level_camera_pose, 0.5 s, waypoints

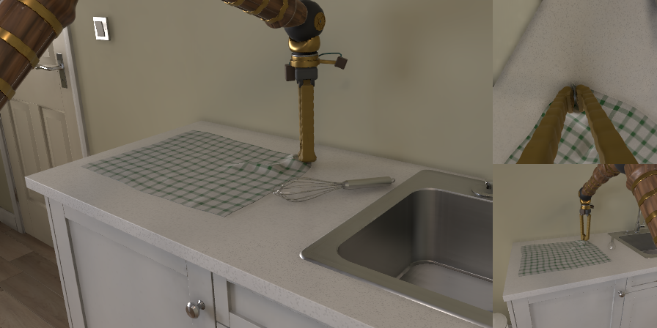R 130 437 1260, 1 100 0, 2 0 -100, 4. Camera 1377, -2 34 94, 100 5 0
R533609565501600500502500400004

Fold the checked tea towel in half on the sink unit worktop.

R512600569515599498485500401000
